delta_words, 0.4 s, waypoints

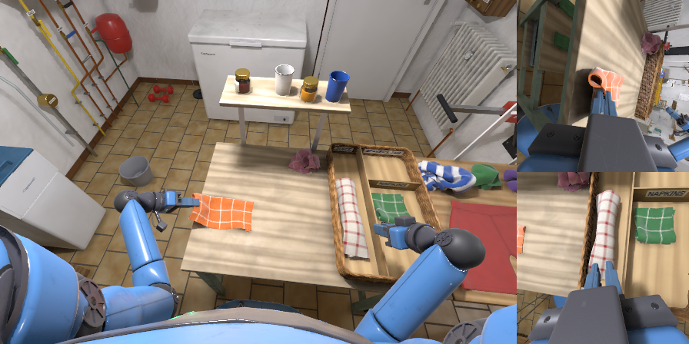R 362 632 250, -13 85 51, 98 5 17, 13. L -235 748 396, 74 60 30, 65 -76 -7, 2. Base. Head 6 54. Camera 817, 0 81 58, 100 0 0

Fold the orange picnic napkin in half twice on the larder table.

R right 0 cw 1 L right 19 up 19 near 2 tipaway 1 tipleft 11 open 1 B500500500
